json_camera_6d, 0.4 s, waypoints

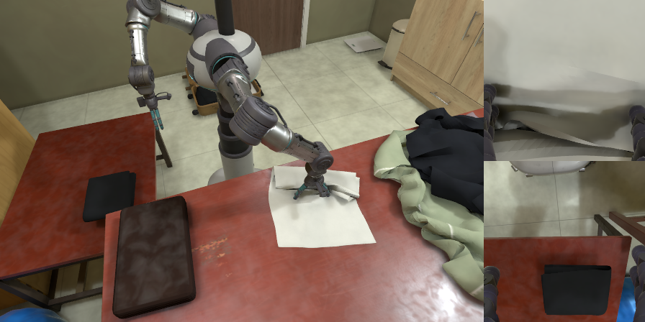R -298 -149 997, 8 67 74, 29 69 -66, 83, tips 0 -50 96, 8 49 97, -8 49 97. L 214 104 862, 8 67 73, -99 14 -2, 83, tips 0 50 96, 8 -50 97, -8 -49 97. Camera 1472, -8 -67 -74
{"right": {"position": [-0.298, -0.149, 0.997], "rotation": [0.954, -0.264, 0.141, 0.289, 0.692, -0.662], "gripper": 0.083, "thumb": [0.000, -0.050, 0.096], "index": [0.008, 0.049, 0.097], "middle": [-0.008, 0.049, 0.097]}, "left": {"position": [0.214, 0.104, 0.862], "rotation": [0.113, 0.726, -0.678, -0.990, 0.137, -0.018], "gripper": 0.083, "thumb": [0.000, 0.050, 0.096], "index": [0.008, -0.050, 0.097], "middle": [-0.008, -0.049, 0.097]}}

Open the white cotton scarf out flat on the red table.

{"right": {"position": [-0.298, -0.149, 0.997], "rotation": [0.954, -0.263, 0.141, 0.289, 0.692, -0.661], "gripper": 0.083, "thumb": [0.000, -0.050, 0.096], "index": [0.008, 0.049, 0.097], "middle": [-0.008, 0.049, 0.097]}, "left": {"position": [0.231, 0.081, 0.885], "rotation": [0.285, 0.693, -0.662, -0.956, 0.258, -0.140], "gripper": 0.074, "thumb": [0.000, 0.045, 0.098], "index": [0.008, -0.048, 0.098], "middle": [-0.008, -0.047, 0.098]}}
